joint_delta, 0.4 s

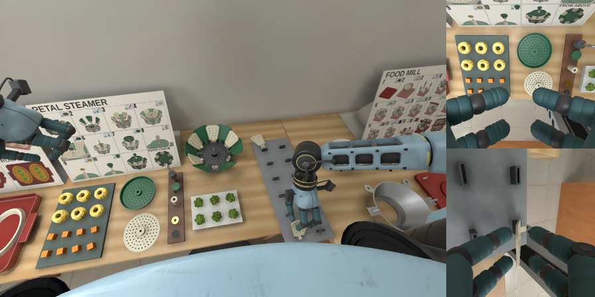R joints 84 71 -124 129 -88 80 54, 183 -262 77, -57 -2 -82, -82 -3 57, 17, tips 18 -16 131, 19 17 131, -19 17 131, -19 -17 131. L joints 100 82 -81 124 -78 105 -46, 368 322 322, 0 0 -100, 0 -100 0, 20, tips 19 18 109, 19 -18 109, -19 -18 109, -19 18 109. Torso joints 776. Base. Head -9 57. Camera 122 -10 643, 53 -8 -84, -15 -99 0

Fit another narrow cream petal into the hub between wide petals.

R500500500500499499500490t500504500i500495500m500493500r500505500 L500500500500500500500501t500500500i500500500m500500500r500500500 B500500500 E500500
